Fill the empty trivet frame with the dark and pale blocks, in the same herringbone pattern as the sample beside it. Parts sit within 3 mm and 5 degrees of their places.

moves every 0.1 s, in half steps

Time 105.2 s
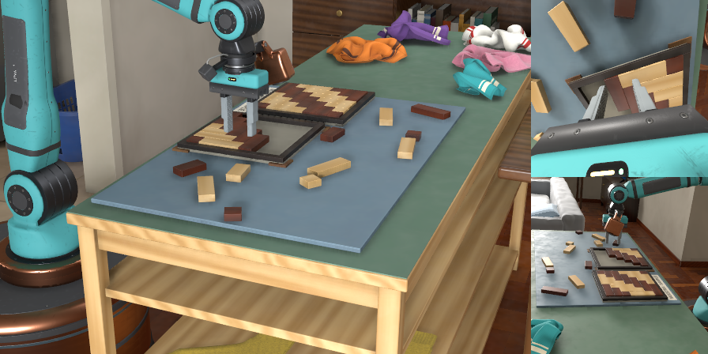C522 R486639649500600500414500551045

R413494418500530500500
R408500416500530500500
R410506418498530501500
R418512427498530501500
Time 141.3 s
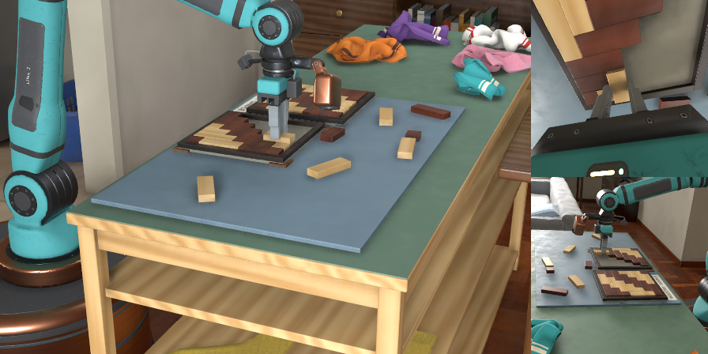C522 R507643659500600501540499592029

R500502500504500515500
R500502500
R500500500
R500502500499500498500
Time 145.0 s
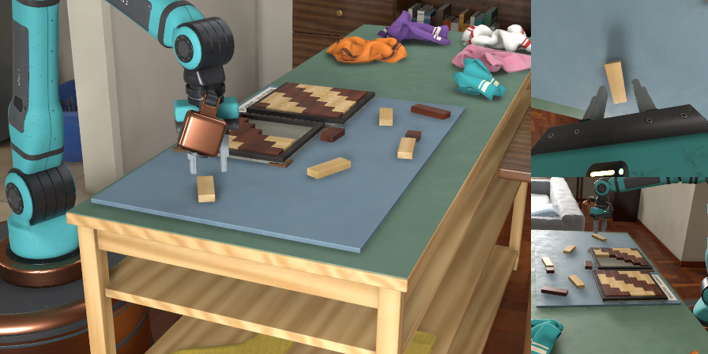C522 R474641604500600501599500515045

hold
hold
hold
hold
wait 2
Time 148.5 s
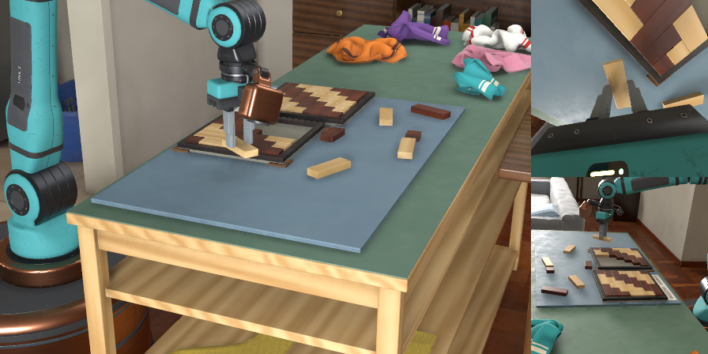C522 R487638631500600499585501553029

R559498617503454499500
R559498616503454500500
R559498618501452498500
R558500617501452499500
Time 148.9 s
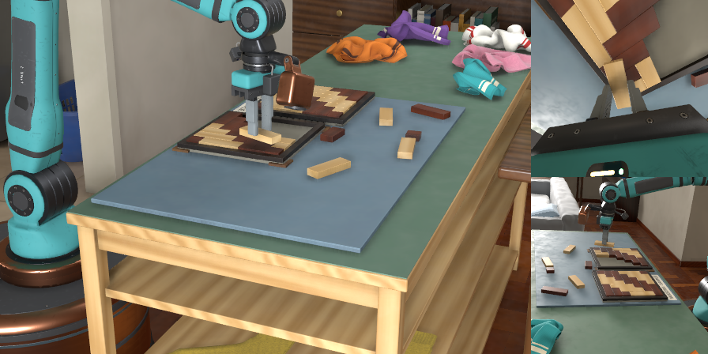C522 R498638651500600500566500575029

R552506608501452499500
R546510594502454499500
R536514575500460500500
R527516554500468500500
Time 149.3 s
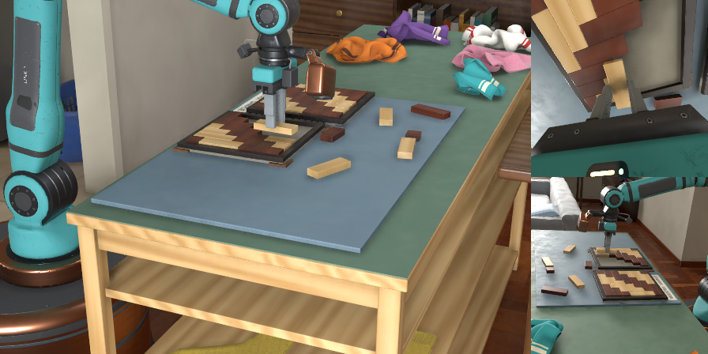C522 R505639665500600500546501589029

R515512533
hold
hold
hold
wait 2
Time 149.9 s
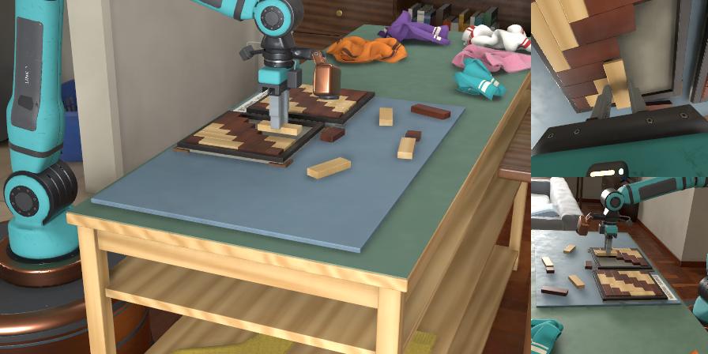C522 R507641668500600500540500592029

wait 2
R498504501500498500500
R501510502
R501512502
R500510500
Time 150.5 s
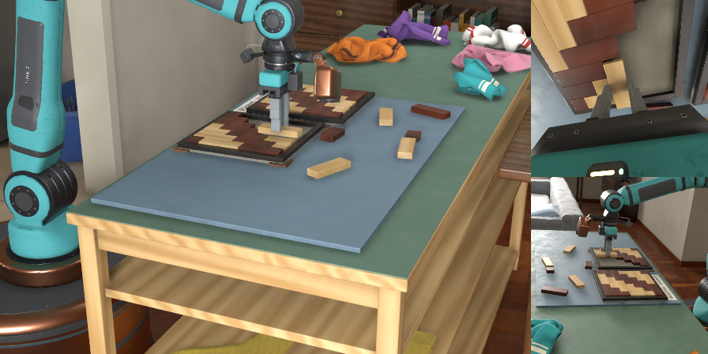C522 R507643668500600500539500592029

R493504499
R488502497
hold
hold
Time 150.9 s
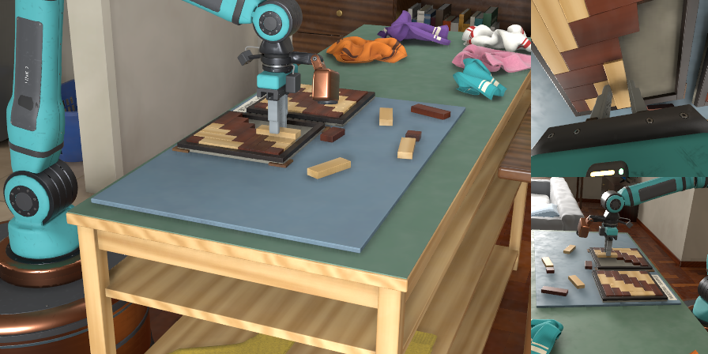C522 R506643668500600500540500592029

R496498500
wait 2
R498500501501498502500
R499500503502498506500
R501502502504498509500
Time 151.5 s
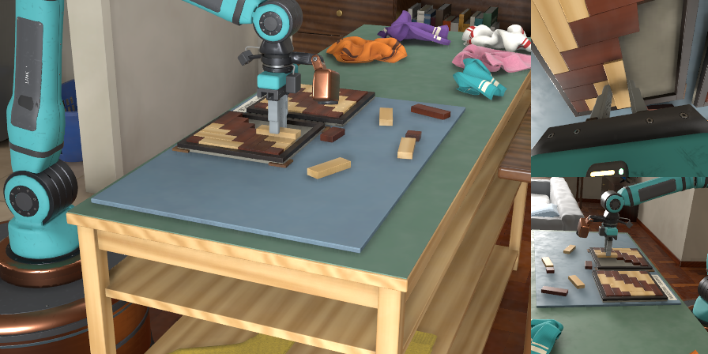C522 R506643668499600501539500592029

R500502500504500509500
R500502500503500507500
hold
R498502501499500498500
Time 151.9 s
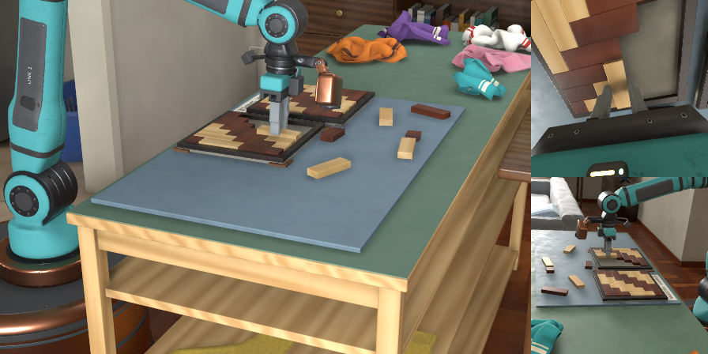C522 R507644668495600502539500592029

R498504501498500494500
R498504501496500491500
R498504501496500491500
hold
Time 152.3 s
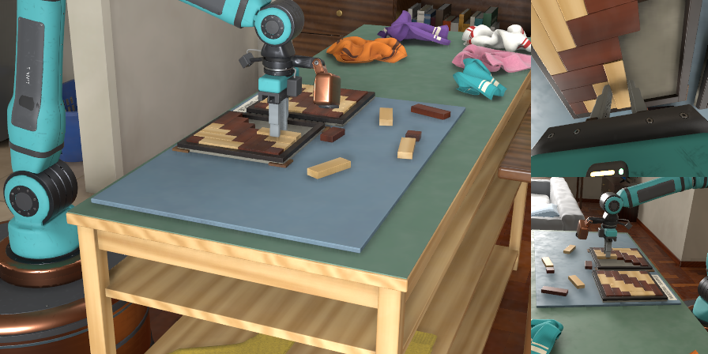C522 R507645668499600501539500592029

hold
hold
hold
R498498501500500500516
hold
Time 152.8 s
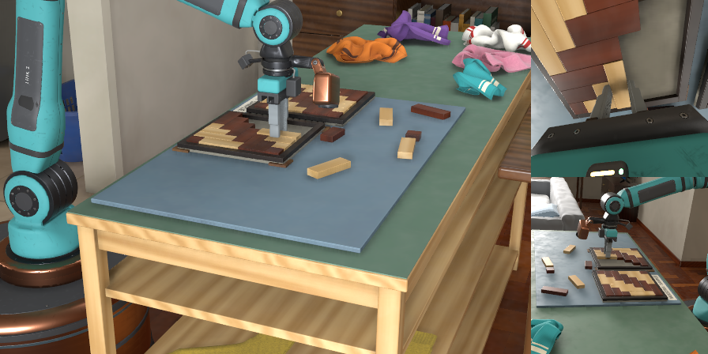C522 R507645668500600500539500592029

hold
hold
R498492501
R498480501
R501470497500494500500
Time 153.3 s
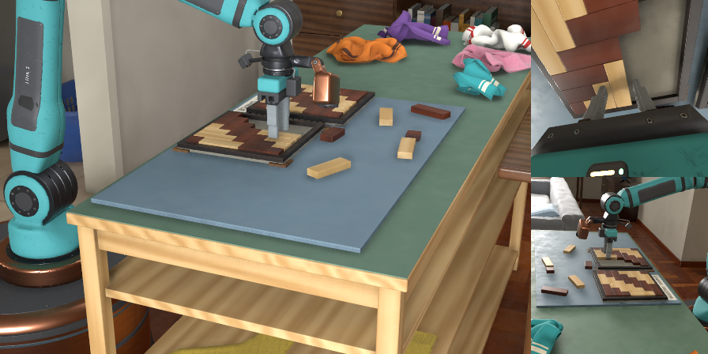C522 R507645668500600500539500592045

R506462489500486500500
R515464474500474500500
R523470461500464500500
R531480449500456500500
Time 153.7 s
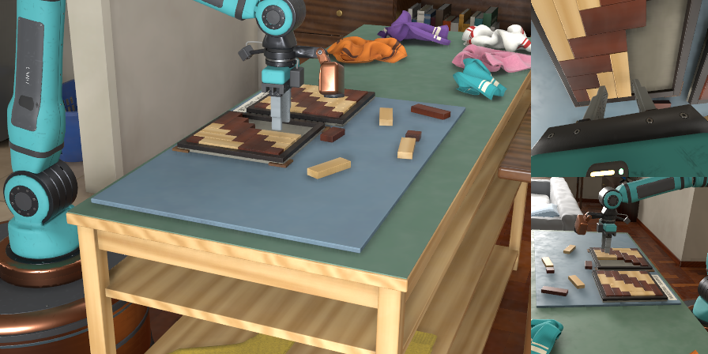C522 R508640666500600500531500595045

R536488439500452500500
R538494434500450500500
R539496431500450500500
R540496428498450498500
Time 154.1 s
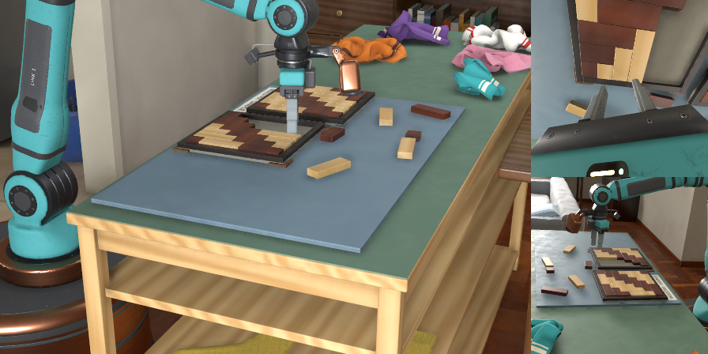C522 R514638655500600501502499600045

R540498429498450498500
R541498428498450498500
R542498428500450500500
R541500430500450500500
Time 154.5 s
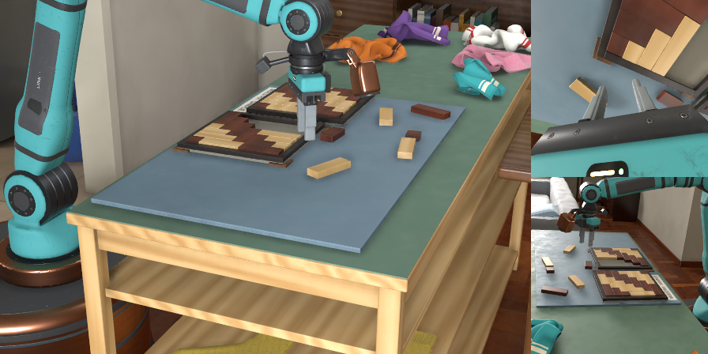C522 R521638643500600500475500597045

R541502430500450500500
R539506433500450500500
R535510441500450500500
R529516450500454500500
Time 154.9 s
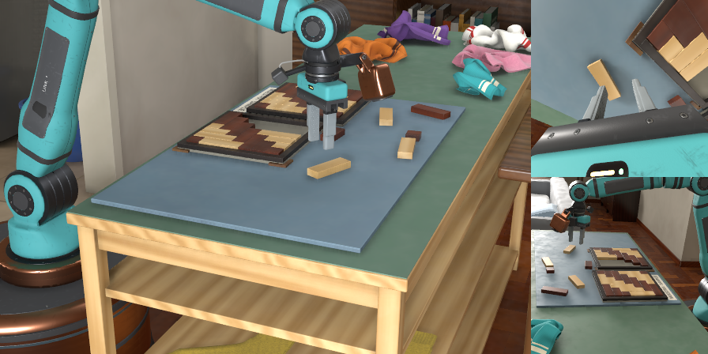C522 R528639633500600501449499586045

R521520464498462499500
R514518476498474499500
hold
R503504497500494500500
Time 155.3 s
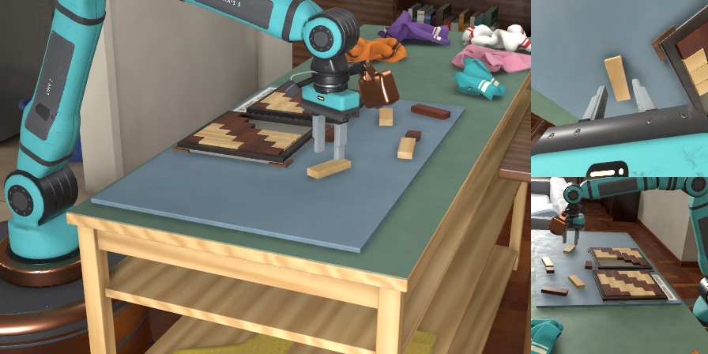C522 R531642627500600500435500576045

hold
hold
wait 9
R497510503
R496522505
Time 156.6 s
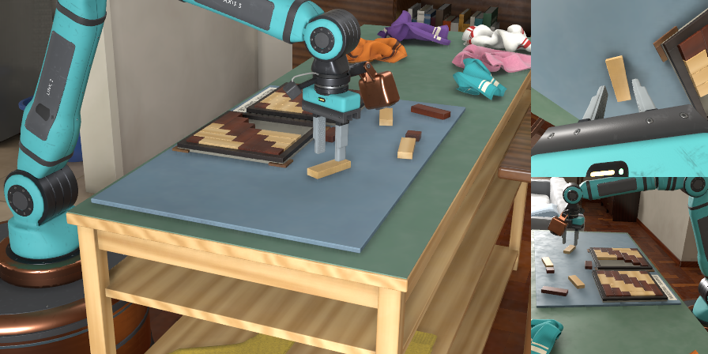C522 R531643627500600500435500576045

R496528505
R497526503
hold
hold
